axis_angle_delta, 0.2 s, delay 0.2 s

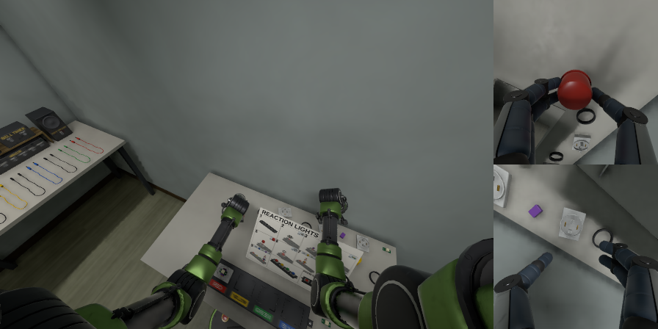R 487 -436 129, 0 0 -100, -18 98 0, 69, tips 0 -44 145, 12 43 146, -12 43 146. L 554 6 88, 1 0 -100, 100 -4 1, 39, tips 0 28 144, 12 -28 146, -12 -27 146. Base. Camera 112 -6 995, 66 -4 -75, -6 -100 0

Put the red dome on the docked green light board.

right position: 0.0 0.0 0.0; gripper: 7.0; thumb: 0.0 0.0 0.0; index: 0.0 0.0 0.0; middle: 0.0 0.0 0.0
left position: -12.1 3.5 2.7; rotation: -0.01 0.16 0.99 3.8; gripper: 2.4; thumb: 0.0 -0.9 -0.2; index: 0.0 0.9 -0.2; middle: 0.0 0.7 -0.2
base: 0.0 0.0 0.0
